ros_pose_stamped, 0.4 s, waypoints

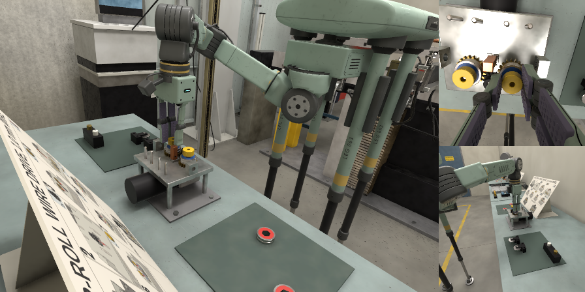R 655 -51 128, 0 0 -100, 16 -99 0, 24. Base. Camera 958 459 390, -60 -68 -43, -77 63 9
pose: {position: {x: 0.6554, y: -0.0512, z: 0.1278}, orientation: {x: 0.997, y: 0.079, z: 0.000, w: 0.001}}
gripper: {position: 0.0243}
base: {forward: 0.0000, left: 0.0000, turn_left: 0.000}

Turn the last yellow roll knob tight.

pose: {position: {x: 0.6545, y: -0.0511, z: 0.1286}, orientation: {x: 0.932, y: -0.362, z: 0.001, w: 0.000}}
gripper: {position: 0.0126}
base: {forward: -0.0006, left: 0.0002, turn_left: 0.000}
